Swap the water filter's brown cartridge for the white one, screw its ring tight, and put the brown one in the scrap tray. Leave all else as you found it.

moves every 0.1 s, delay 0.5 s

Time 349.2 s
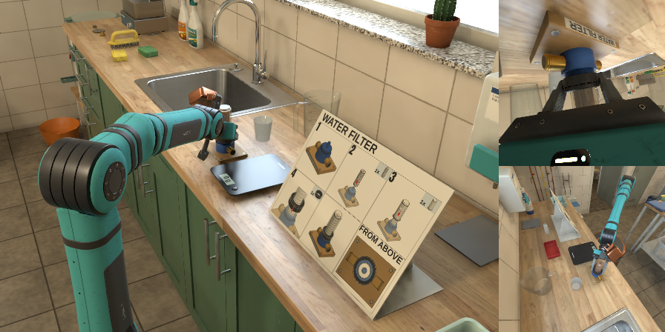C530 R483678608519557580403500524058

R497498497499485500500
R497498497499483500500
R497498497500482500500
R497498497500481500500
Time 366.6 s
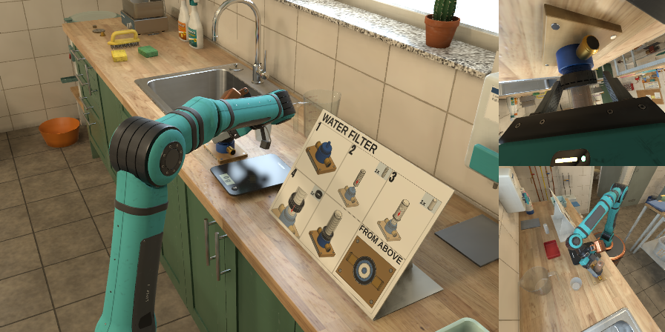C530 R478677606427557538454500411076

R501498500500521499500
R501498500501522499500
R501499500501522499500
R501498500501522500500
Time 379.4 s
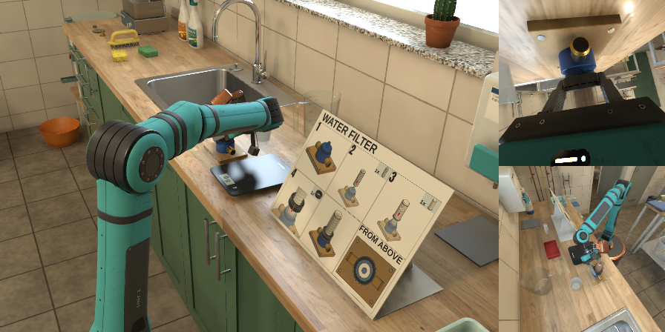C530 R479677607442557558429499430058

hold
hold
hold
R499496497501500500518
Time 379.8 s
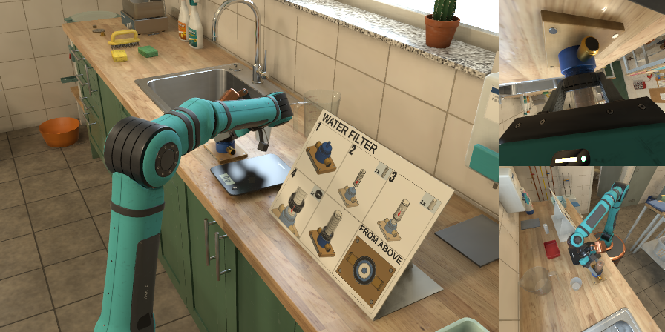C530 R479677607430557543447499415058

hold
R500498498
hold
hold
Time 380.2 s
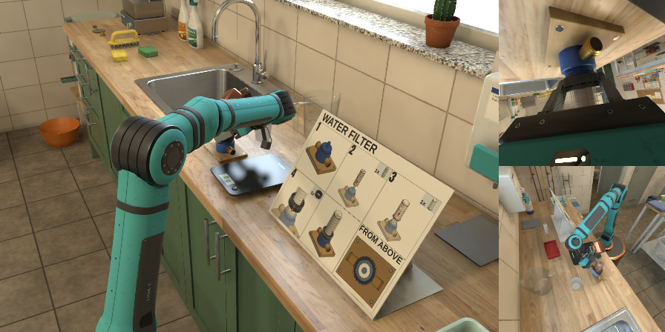C530 R479677606427557537454499411058

R500500499500502500500
R500500499500506500500
R500500500500510500500
R500498500500514500500
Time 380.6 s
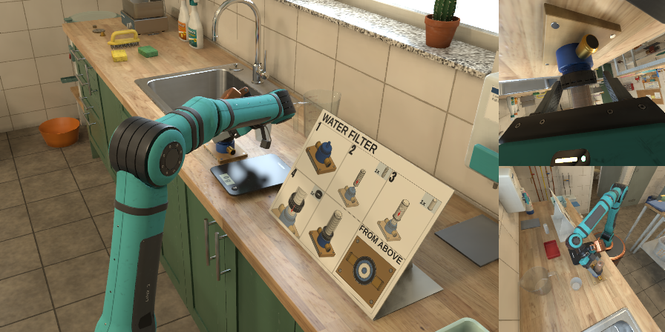C530 R479676605427557538454500411076

R500498500500518500500
R501498500500520499500
R502498500500522499500
R502498501501522499500
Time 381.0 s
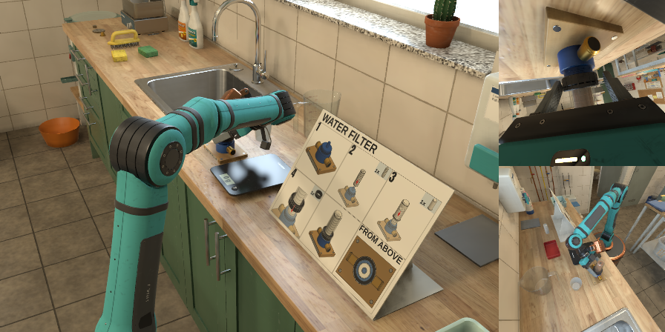C530 R479677606428557540452500413076

R502498500501522500500
R501499499501522500500
R502498499500522500500
R502498499500522500500
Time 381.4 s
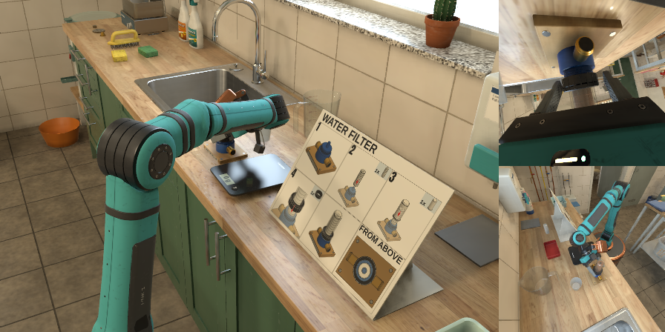C530 R479677607436557551438499422076

R502498500500522499500
R502499499501522499500
R502499499500523499500
R502499499500523500500
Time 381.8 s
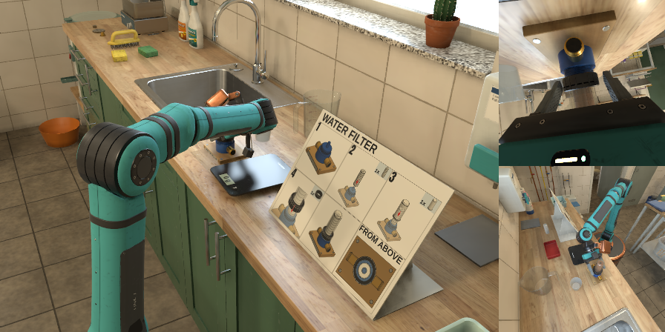C530 R480677607452557566419500441076

R502498499500522500500
R502498499500521499500
R502498498500519499500
R501497499501517499500
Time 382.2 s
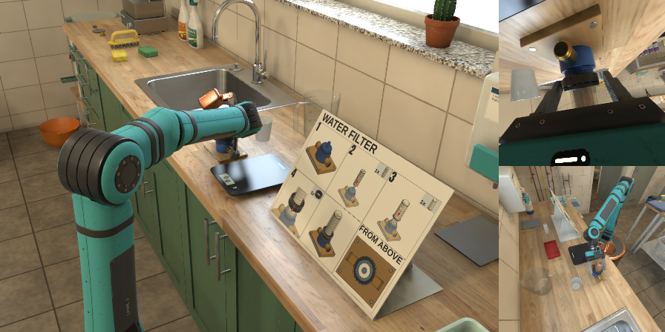C530 R481677608474557578405500469076

R501498499501515500500
R501498499501513500500
R501499499500512500500
R501499499500511500500
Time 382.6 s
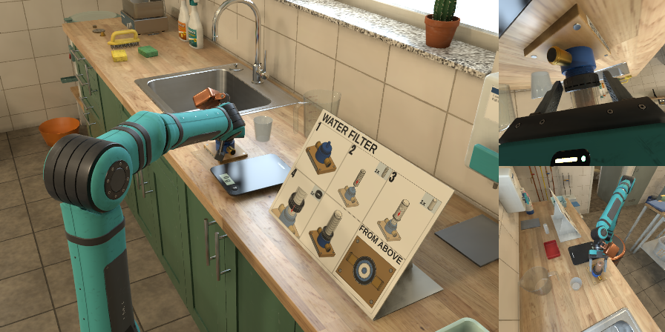C530 R482678608496558581400499496076

R501498499500510500500
R501498498500509500500
R501498498500509500500
R501499498500510500500
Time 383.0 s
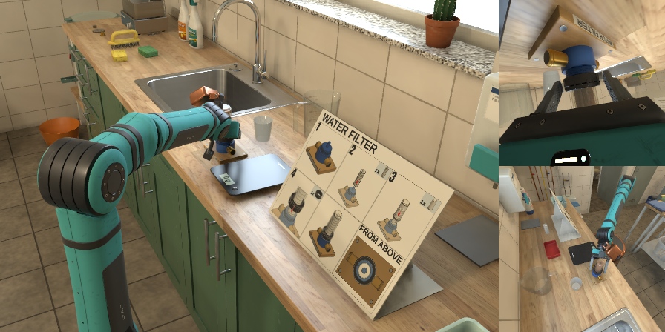C530 R482677608513557581401500516076

R500499499500510500500
R500499499500511500500
R501498498500512500500
R501498498501514499500
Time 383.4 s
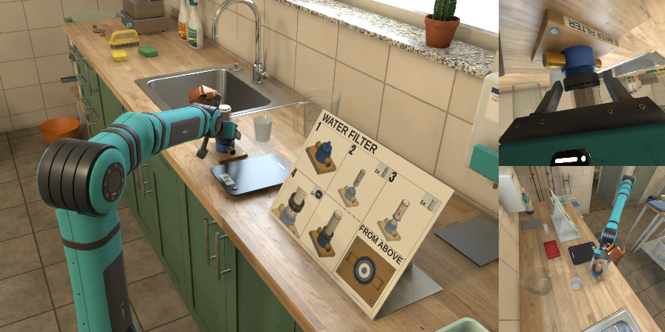C530 R483677608523558579404500528076

R501498498500516499500
R502499498500518500500
R502499498500520500500
R502499498501522500500
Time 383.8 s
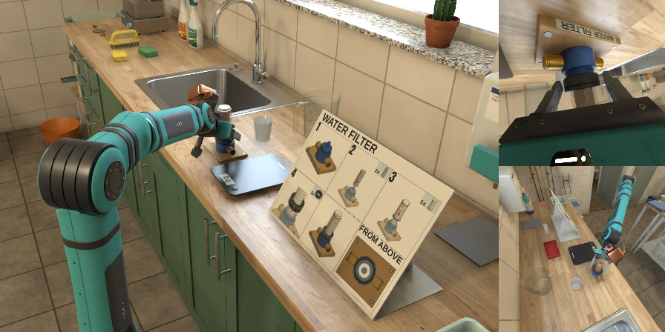C530 R483678608532558575408500540076

R501498497500522499500
R501497497500522499500
R501498496500522499500
R501498497500522500500
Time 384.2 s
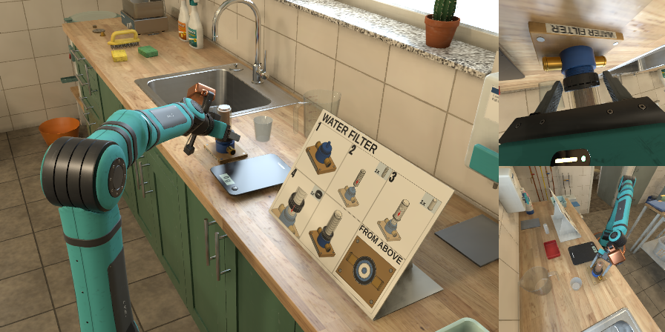C530 R483677607546558567417500556076

R501499496500522500500
R501499497500522500500
R500499496500522500500
R500499496500522500500
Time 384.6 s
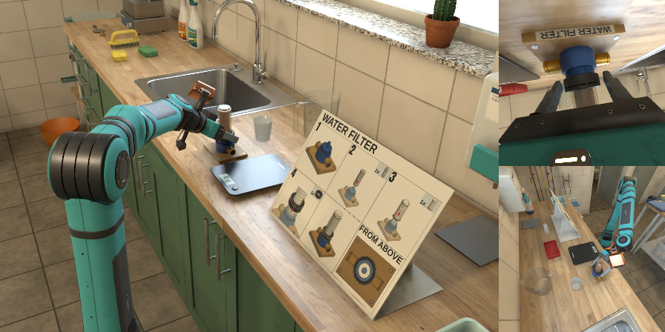C530 R484677607562557553435500576076

R500498496500522500500
R500499496499522499500
R500499497499523499500
R500499497500523500500
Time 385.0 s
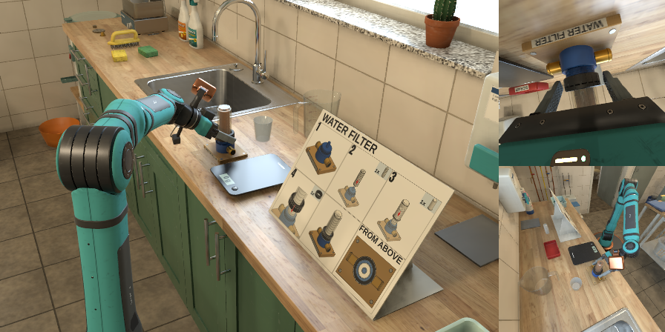C530 R485677606574557534458500591076

R500499497500522500500
R500499497500522500500
R499499496499522500500
R499499497499522500500
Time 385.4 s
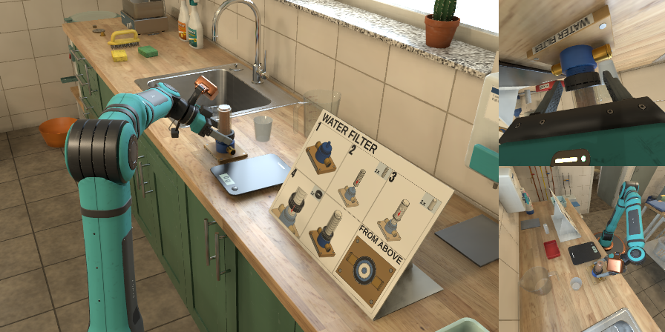C530 R485677605581557513485499599076

R500498496500520500500
R501498496500517500500
R500498496500513500500
R500498497499509500500
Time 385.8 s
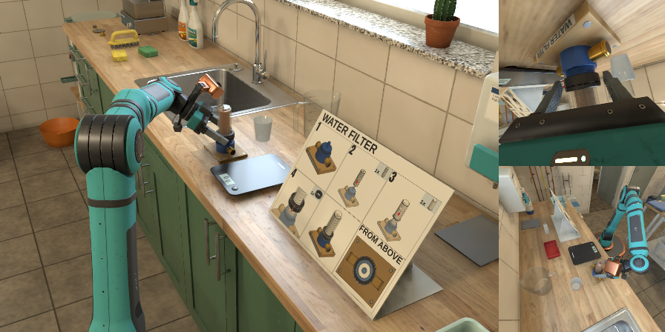C530 R485677604581557490512499599076

hold
hold
hold
R499498498501500499460
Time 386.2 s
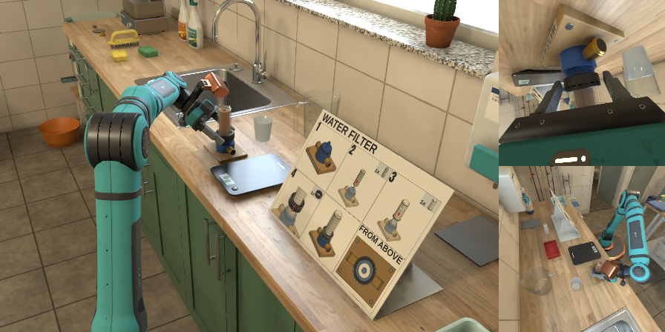C530 R485678604576558470537500593076

R499498499501500499460
R500499499500500500460
R499498497500501500460
R499498497500500500490
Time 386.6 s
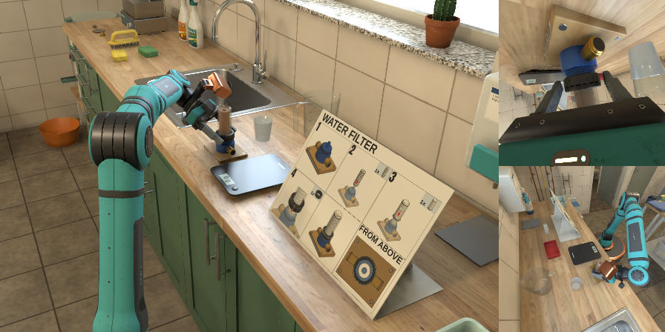C530 R485678603573557464544500590076

R499498497500500500490
R499498497500500500490
hold
hold
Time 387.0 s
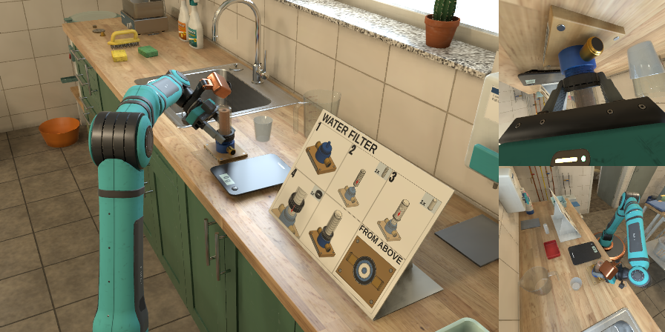C530 R485677604574557464544499590058

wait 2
R500499497500498500500
R500499498500495500500
R500499498500491500500
R500498499499487500500
R500498499499484500500
R499498499500482500500
R499498499500481500500
R499498499499480500500
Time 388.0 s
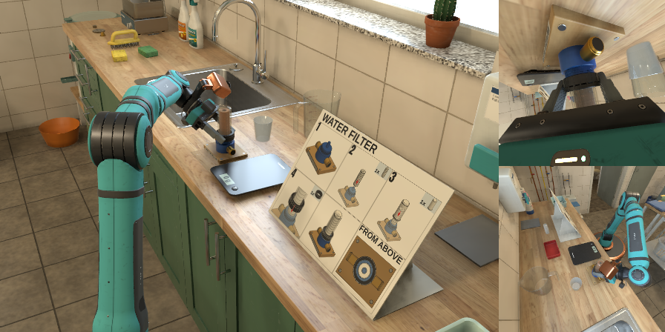C530 R485677604575557466542499591058

R499498499499480500500
R499498499499480500500
R499498499499480500500
R499498499499480500500
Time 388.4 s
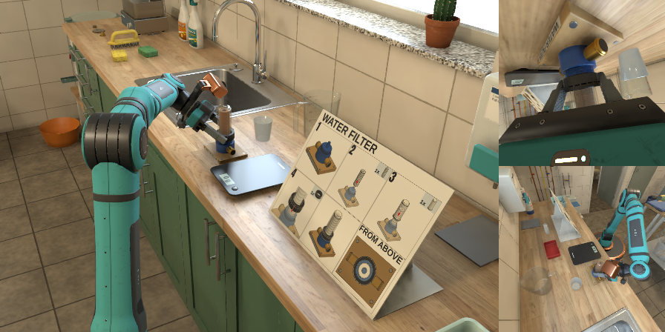C530 R485677604579557478527499596058

R499498499499480500500
R499498499499480500500
R499498499499480500500
R499498499499480500500
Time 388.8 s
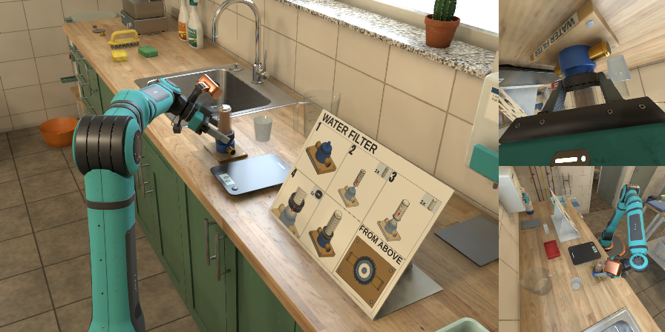C530 R485677605582557501499499600058

R498498499499479500500
R498498499499479500500
R498498499499480500500
R498498498499480500500
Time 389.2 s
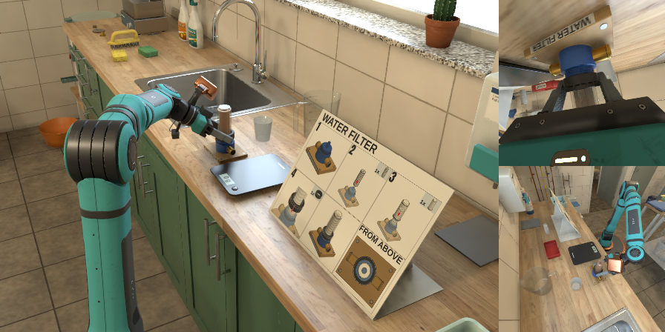C530 R485677606579557522474499597058

R498497498499480500500
R499497498499480500500
R499498498499480500500
R498498499500480500500
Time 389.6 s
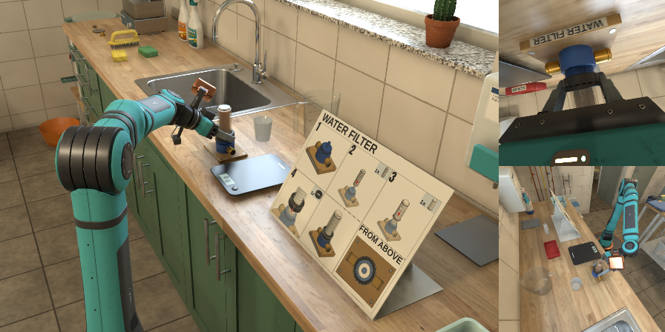C530 R485677607571557541450499587058

R498498498500481500500
R498498498500483499500
R498497498500486499500
R499498498500488500500
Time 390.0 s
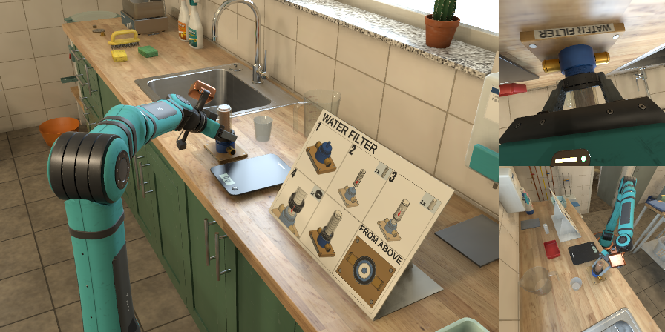C530 R484677607558557558430499571058

R499498498500489500500
R499498498500490499500
R499498498500491499500
R498498498500491500500
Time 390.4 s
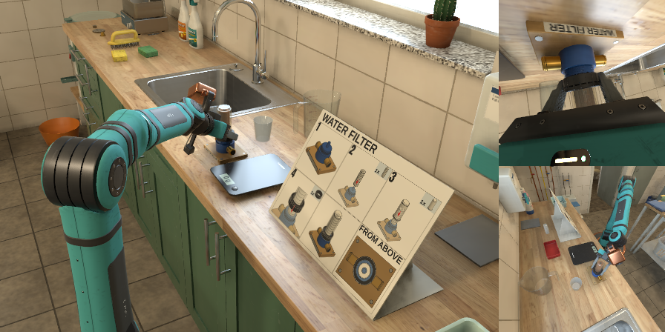C530 R483677608543557570415499553058

R498498498500492500500
R499498498500492499500
R499498498500492499500
R499498498500492500500
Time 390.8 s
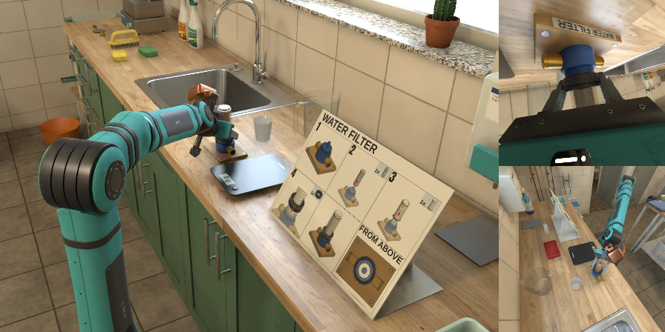C530 R483677608532557575408499540058

R499498498500492500500
R499497498500492499500
R499498498500491499500
R498497498500490500500
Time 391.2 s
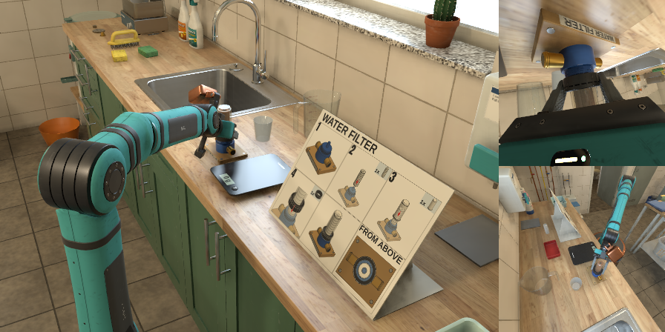C530 R483677608524557578405500530058

R498497497500489500500
R498497497500488499500
R498497497500486499500
R497497497500484500500
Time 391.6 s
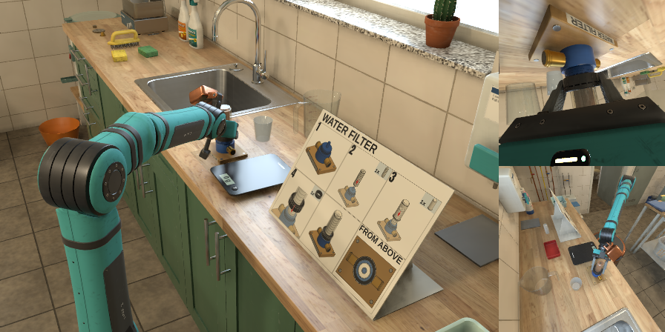C530 R482677608516557580402500520058

R497497497500482499500
R496497497500480499500
R496497496500479500500
R496497496500479500500
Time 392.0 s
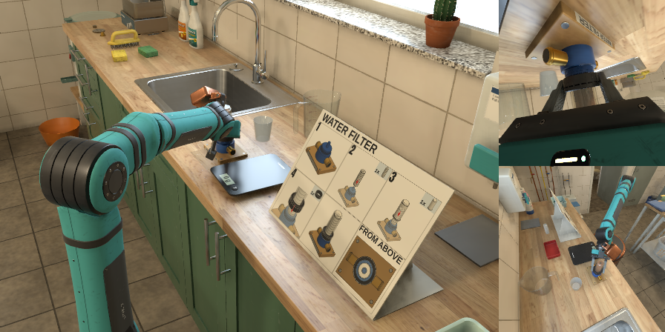C530 R482677608505557582400500507058

R497498496500480500500
R497498496500480499500
R497498496500480499500
R497497496501480499500
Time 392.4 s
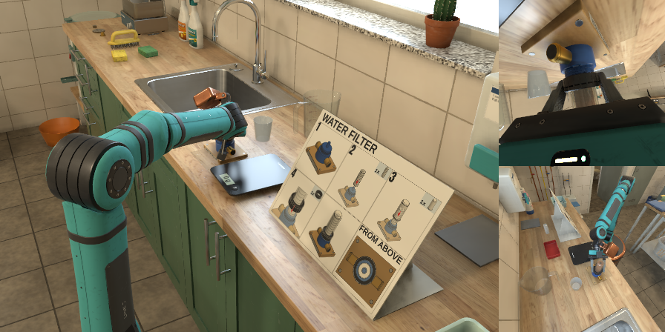C530 R481677608488557581401499485058

R497497496501480500500
R497498496501479500500
R497497496501479500500
R497497496501479500500
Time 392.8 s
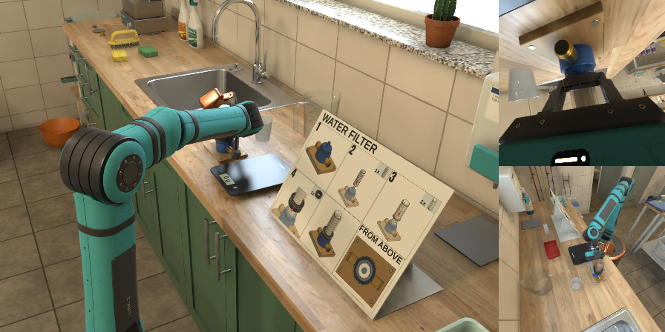C530 R480677608467557575408499461058

R497497496501480499500
R497497496501480499500
R498497496501482500500
R498497496501484500500
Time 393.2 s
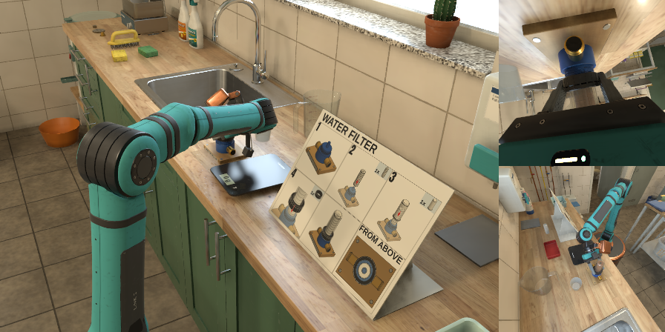C530 R480677608450557565421499439058

R498497496501488500500
R499498497501491500500
hold
hold
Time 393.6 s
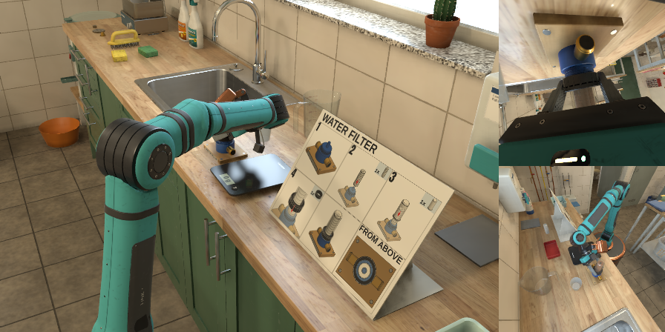C530 R479677607435557550439499421058

hold
R499498497501500500518
hold
hold
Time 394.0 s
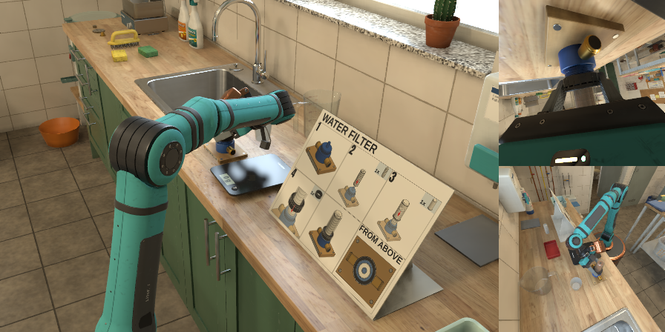C530 R479677606428557539451499413058

hold
R501500500500501500500
R500499500500504500500
R500499499500508500500
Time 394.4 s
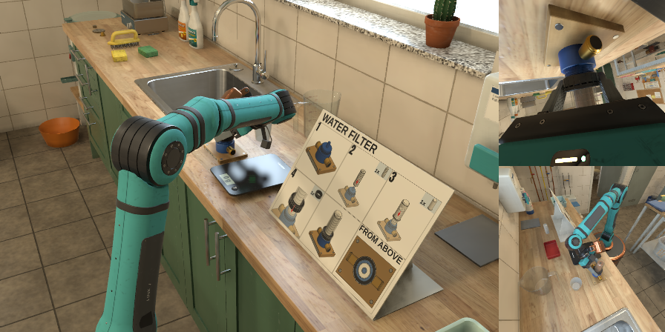C530 R479677606427557537454499411061

R500498499500512500500
R501498499500516499500
R501498500500519499500
R501498501500521499500
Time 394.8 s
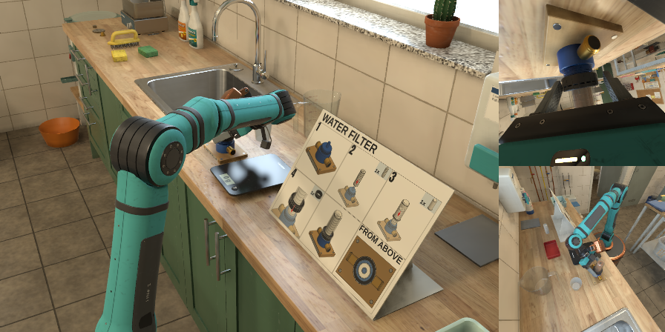C530 R479677606427557538454500411076

R501498501501522500500
R501498500501522500500
R502498499501522500500
R502498499500522500500
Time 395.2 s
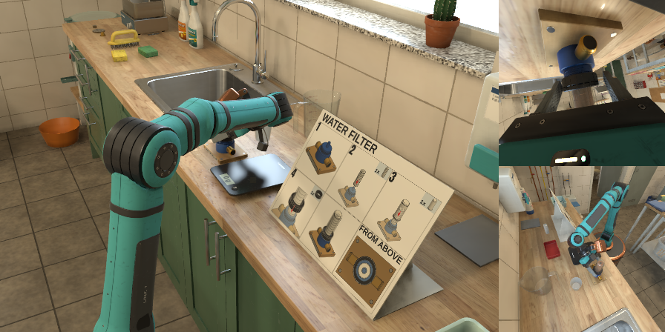C530 R479677606433557547443499418076

R503498500500522500500
R502498500500522499500
R502498500500522499500
R501499500500523499500
